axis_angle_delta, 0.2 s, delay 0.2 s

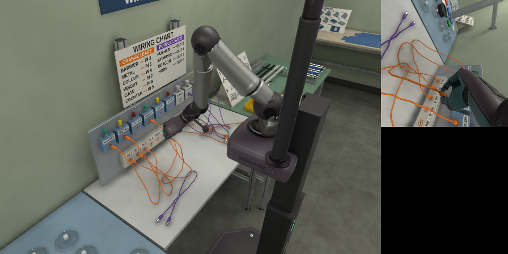R 480 122 230, 58 -14 -80, 15 99 -7, 0, tips 9 36 124, 17 57 126, 6 45 62, -10 43 56, -22 42 51. Base. Camera -252 930 1055, 49 -66 -58, -81 -59 0

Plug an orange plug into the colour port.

position: 5.5 3.7 2.0; rotation: -0.12 0.01 0.99 8.9; thumb: 1.1 3.1 -1.4; index: 0.5 -3.2 -1.7; middle: 0.0 0.0 0.0; ring: 0.0 0.0 0.0; little: 0.0 0.0 0.0
base: 0.0 0.0 0.0
